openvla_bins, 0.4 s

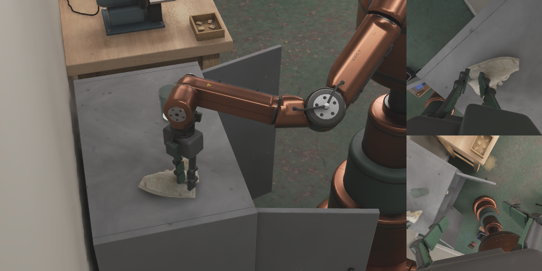R 187 -568 1907, 3 75 66, 53 -57 62, 138. L -48 122 1691, 3 74 67, -75 -43 51, 27. Camera 2177, -3 -75 -67

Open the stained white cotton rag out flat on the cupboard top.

128 128 128 128 128 128 255 127 139 135 126 99 104 51
